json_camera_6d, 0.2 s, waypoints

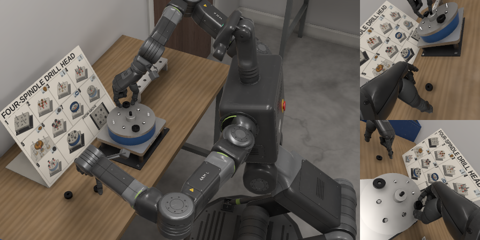R -189 -58 1901, 1 73 68, -96 20 -21, 17, tips 14 25 124, 15 68 125, 7 45 69, -10 42 62, -22 41 56. L -269 185 1736, 1 73 69, 32 65 -69, 72, tips 15 12 123, 15 -106 124, 6 -44 74, -10 -40 66, -21 -39 60. Camera 1391, 0 -73 -68
{"right": {"position": [-0.189, -0.058, 1.901], "rotation": [0.287, 0.651, -0.703, -0.958, 0.199, -0.206], "gripper": 0.017, "thumb": [0.014, 0.025, 0.124], "index": [0.015, 0.068, 0.125], "middle": [0.007, 0.045, 0.069], "ring": [-0.010, 0.042, 0.062], "little": [-0.022, 0.041, 0.056]}, "left": {"position": [-0.269, 0.185, 1.736], "rotation": [0.947, -0.225, 0.230, 0.322, 0.648, -0.690], "gripper": 0.072, "thumb": [0.015, 0.012, 0.123], "index": [0.015, -0.106, 0.124], "middle": [0.006, -0.044, 0.074], "ring": [-0.010, -0.040, 0.066], "little": [-0.021, -0.039, 0.060]}}

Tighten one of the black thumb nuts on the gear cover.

{"right": {"position": [-0.190, -0.058, 1.901], "rotation": [0.286, 0.651, -0.703, -0.958, 0.199, -0.205], "gripper": 0.016, "thumb": [0.003, 0.026, 0.124], "index": [0.026, 0.066, 0.125], "middle": [0.007, 0.045, 0.068], "ring": [-0.010, 0.042, 0.062], "little": [-0.022, 0.041, 0.056]}, "left": {"position": [-0.269, 0.185, 1.736], "rotation": [0.947, -0.226, 0.230, 0.322, 0.648, -0.690], "gripper": 0.072, "thumb": [0.015, 0.012, 0.123], "index": [0.015, -0.106, 0.124], "middle": [0.006, -0.044, 0.074], "ring": [-0.010, -0.040, 0.066], "little": [-0.021, -0.039, 0.060]}}
